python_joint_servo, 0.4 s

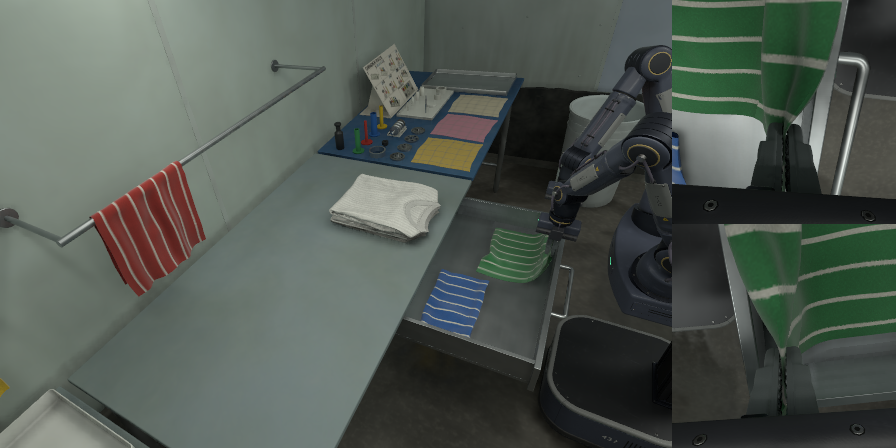R joints -24 33 2 123 -36 36 -34, 350 -73 846, 5 0 -100, 100 1 5, 4. L joints -16 29 5 127 -39 36 -35, 346 113 846, 4 0 -100, -100 -2 -4, 3. Torso joints 472. Base. Camera 363 1234 1772, 45 -65 -61, -86 -50 -11
right.servo_j([-0.427, 0.572, 0.034, 2.151, -0.625, 0.631, -0.589])
right.gripper.move(0.004)
left.servo_j([-0.275, 0.501, 0.079, 2.212, -0.687, 0.625, -0.615])
left.gripper.move(0.003)
torso.move(0.472)
base.move(0.000, 0.000, 0.000)

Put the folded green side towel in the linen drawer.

right.servo_j([-0.336, 0.634, 0.082, 2.004, -0.546, 0.749, -0.727])
right.gripper.move(0.005)
left.servo_j([-0.202, 0.571, 0.119, 2.059, -0.604, 0.745, -0.750])
left.gripper.move(0.004)
